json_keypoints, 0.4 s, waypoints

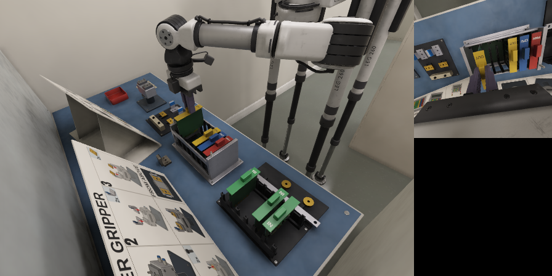R 680 -55 168, -1 0 -100, 2 100 0, 11. Base. Camera 940 423 535, -39 -62 -68, -77 62 -12
{"arm": {"points": [680.7, -54.4, 288.3, 679.2, -70.4, 168.4, 679.8, -39.3, 168.2]}, "base": [0.0, 0.0, 0.000]}

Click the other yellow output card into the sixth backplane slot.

{"arm": {"points": [680.6, -53.6, 278.1, 679.7, -64.1, 158.1, 680.0, -44.0, 158.1]}, "base": [-0.2, -0.1, 0.000]}
